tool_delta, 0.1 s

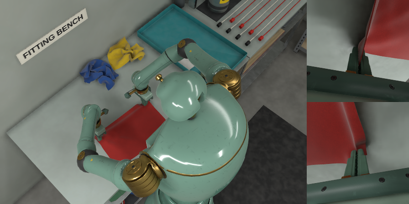R -39 1544 870, 8 99 -9, -67 12 73, 2. L -271 1541 660, 6 98 -19, 66 -18 -73, 2. Base. Camera 2330, 1 87 49, 100 -1 0

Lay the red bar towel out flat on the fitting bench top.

R499504505492500501502 L500495502499501500502 B500500500
